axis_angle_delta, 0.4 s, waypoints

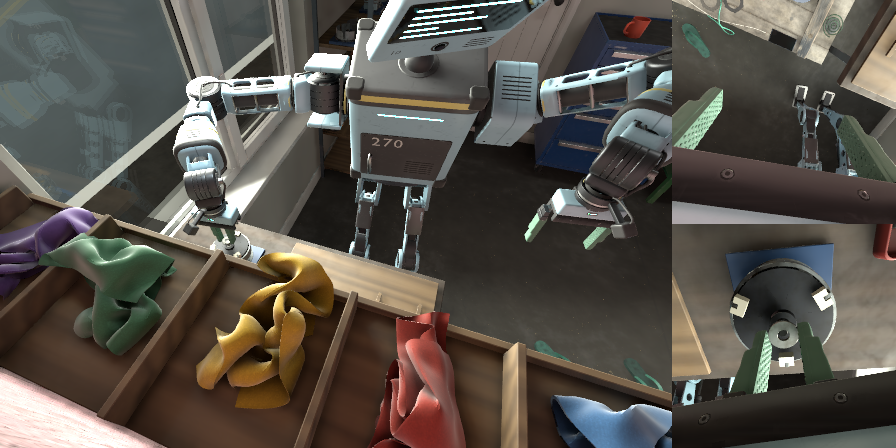R 429 -471 943, 0 0 -100, -2 -100 0, 27. L 432 340 1122, 0 0 -100, 0 -100 0, 110. Base. Camera 940 -54 1685, -63 -12 -76, -18 98 -1

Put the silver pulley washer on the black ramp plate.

right position: 0.0 0.0 -0.9; gripper: 2.2
left position: 0.0 0.0 0.0
base: 0.0 0.0 0.0
